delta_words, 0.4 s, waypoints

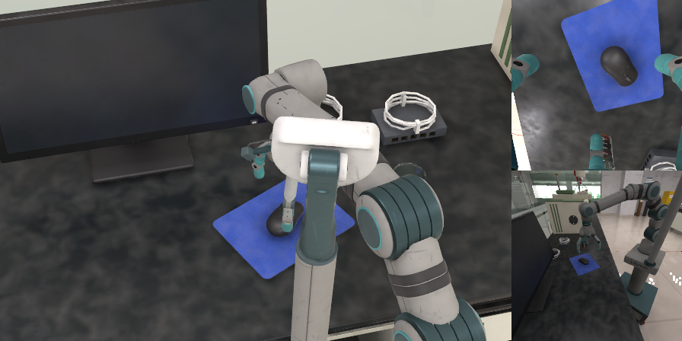R 80 1303 1176, -2 100 -4, 17 4 98, 162, tips 0 -90 179, 79 45 179, -79 46 178. Camera 2312, 0 73 69, 100 0 0

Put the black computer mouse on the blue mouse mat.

R right 6 up 28 near 17 tipaway 2 tipright 1 open 1t500499500i500500500m500501500
